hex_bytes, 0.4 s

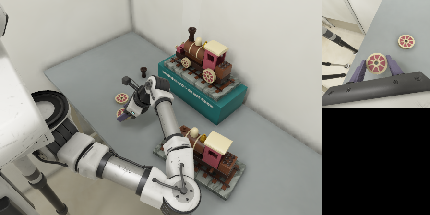R -145 743 648, -60 78 18, 29 0 96, 57. Base. Camera 813, 0 74 67, 100 0 0

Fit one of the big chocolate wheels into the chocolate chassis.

6C886133E5AC456C338FC800800800
